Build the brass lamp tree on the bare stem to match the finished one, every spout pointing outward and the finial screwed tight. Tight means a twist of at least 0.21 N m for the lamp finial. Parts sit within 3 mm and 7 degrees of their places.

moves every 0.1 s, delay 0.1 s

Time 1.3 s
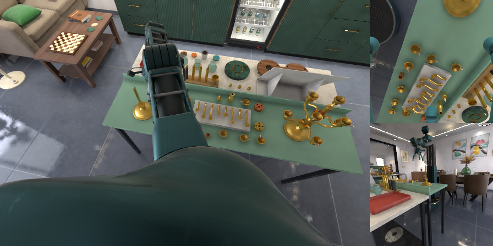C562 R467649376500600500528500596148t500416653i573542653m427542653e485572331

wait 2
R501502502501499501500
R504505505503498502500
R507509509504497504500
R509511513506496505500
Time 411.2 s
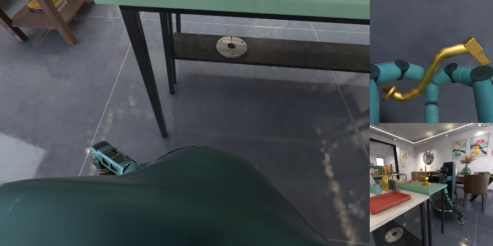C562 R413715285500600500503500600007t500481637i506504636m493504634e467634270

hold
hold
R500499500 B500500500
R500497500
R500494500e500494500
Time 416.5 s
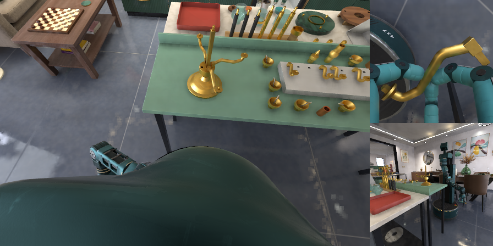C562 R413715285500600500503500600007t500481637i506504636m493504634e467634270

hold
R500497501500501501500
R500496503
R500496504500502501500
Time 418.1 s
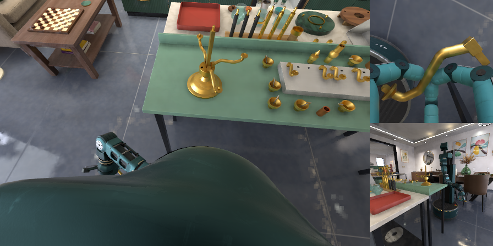C562 R413704294487599505525498597007t500481637i506504636m493504634e476638269

R503482512502508507500
R503482512502508507500
R503481512502508507500
R503481511502508507500
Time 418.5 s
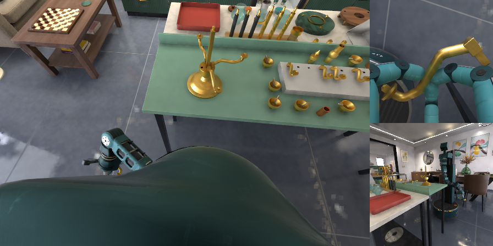C562 R414696299479597509536499593007t500481637i506504636m493504634e482640267

R504481510502508507500
R504480510501508508500
R504479510501508508500
R504480511502508508500
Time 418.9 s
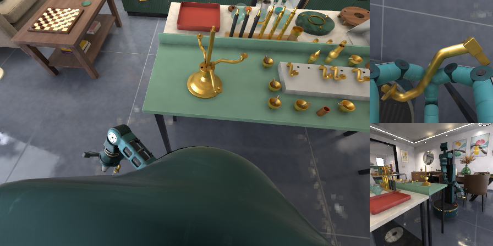C562 R415688303470594514547502589007t500481637i506504636m493504634e486642265

R504480510502508508500
R505480509501508508500
R505480508501507509500
R507481508502507509500
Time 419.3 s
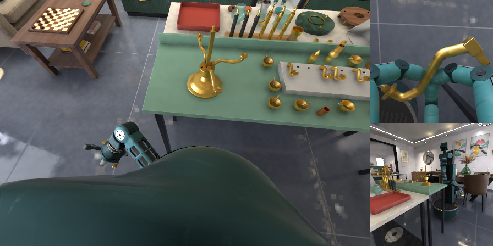C562 R416680308461590520556506583007t500481637i506504636m493504634e491643262

R506480508502507509500
R506480508501507508500
R505479507501507508500
R506479507501507509500
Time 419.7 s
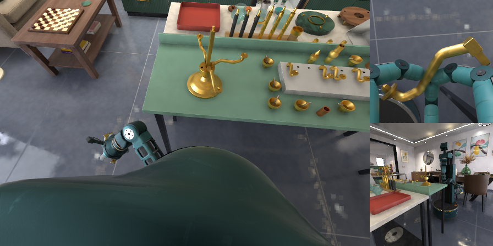C562 R419672311453584526563511577007t500481637i506504636m493504634e495644259

R507479507501507509500
R508480507501506509500
R508480507502506509500
R508480508502506509500
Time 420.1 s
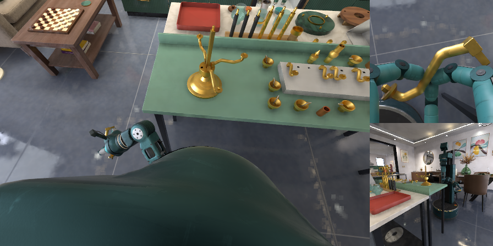C562 R421663314445577532568519571007t500481637i506504636m493504634e498644256

R508480507501506509500
R508480507501506509500
R508481505501506509500
R507482504501506508500
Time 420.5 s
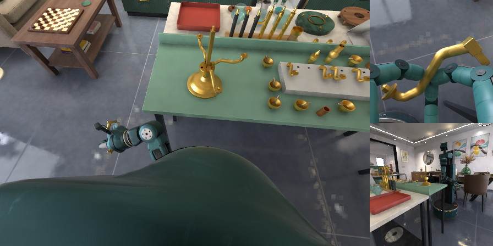C562 R424655317438569538571527566007t500481637i506504636m493504634e500645253

R507484504501505507500
R507486504501504507500
R507487504501504506500
R506488503501504506500
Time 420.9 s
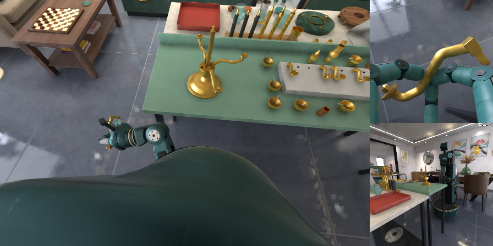C562 R427648319434562543572533561007t500481637i506504636m493504634e502645250

R505489503500503505500
R504490503500503504500
R503490503501503504500
R503493502501502503500
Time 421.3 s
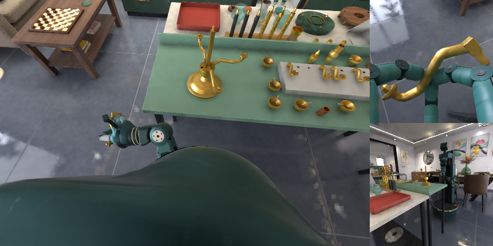C562 R429644320433557547572538558007t500481637i506504636m493504634e503645248

R503495502500502503500
R502495502
R501496501500501502500
R501497501
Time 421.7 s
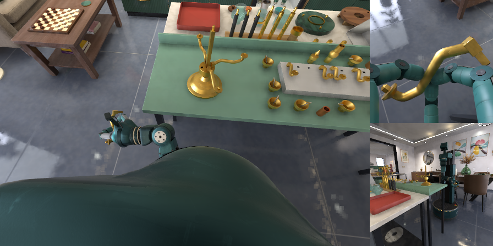C562 R430641321432555549572540556006t500481637i506504636m493504634e503645247

hold
hold
hold
R501498500500501501500
R502496500
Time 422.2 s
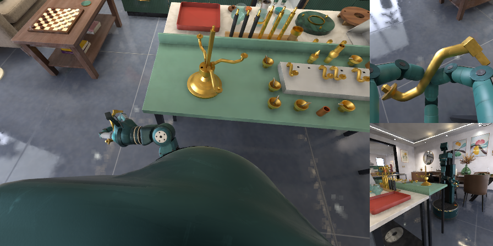C562 R430641322431554549572541556006t500481637i506504636m493504634e503645247

R502495501500501502500
R503495502500501502500
R504494503500502503500
R504493503501502504500
